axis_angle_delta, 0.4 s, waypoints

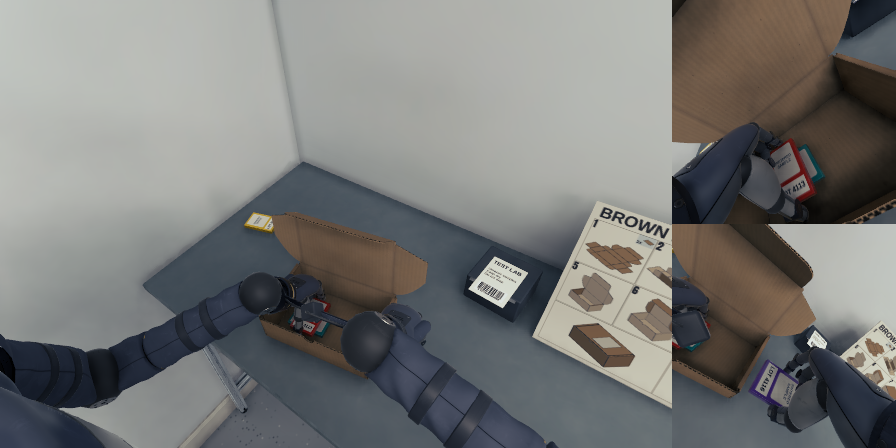R 460 -140 992, 0 0 -100, 100 -3 0, 29, tips 16 20 125, 17 84 126, 7 45 63, -10 43 56, -22 42 51. L 523 76 878, 0 0 -100, -100 -1 0, 65, tips 14 9 124, 15 -99 126, 6 -43 73, -10 -41 62, -22 -40 57. Base. Camera 114 -277 1655, 61 39 -69, 47 -88 -9

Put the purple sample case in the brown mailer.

right position: 0.0 0.0 0.0; gripper: 1.5; thumb: 0.5 4.6 -1.9; index: 0.4 -5.0 -1.7; middle: 0.0 0.0 0.0; ring: 0.0 0.0 0.0; little: 0.0 0.0 0.0
left position: -0.8 1.0 10.6; rotation: -0.81 -0.11 0.58 0.9; gripper: 6.5; thumb: 0.1 0.1 0.0; index: 0.0 -0.4 -0.1; middle: 0.0 0.0 0.1; ring: 0.0 0.1 0.3; little: 0.1 0.1 0.3
base: 0.0 0.0 0.0
